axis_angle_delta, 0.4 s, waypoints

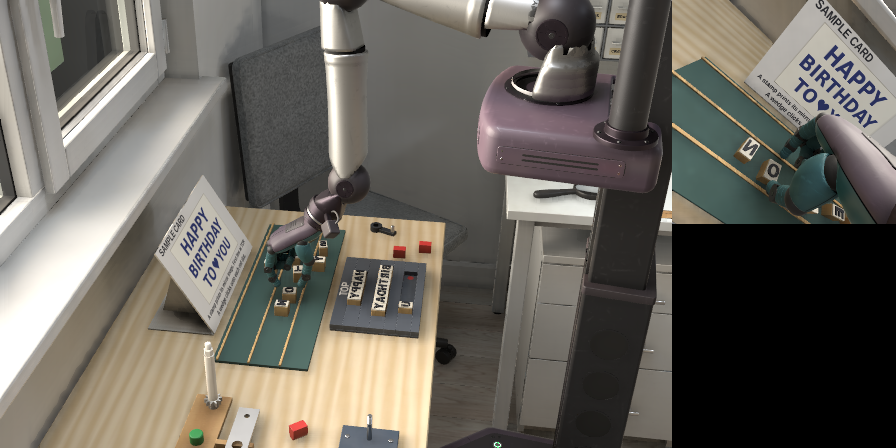R 490 70 45, -1 0 -100, 97 24 -1, 18, tips 15 24 124, 15 70 125, 6 43 74, -10 40 66, -21 40 59. Base. Camera 11 1352 986, 25 -82 -51, -96 -29 0

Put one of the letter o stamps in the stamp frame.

position: 0.1 -0.1 -1.8; gripper: 1.7; thumb: 0.0 0.0 0.0; index: 0.0 0.0 0.0; middle: 0.0 0.0 0.0; ring: 0.0 0.0 0.0; little: -0.1 0.0 -0.1
base: 0.0 0.0 0.0
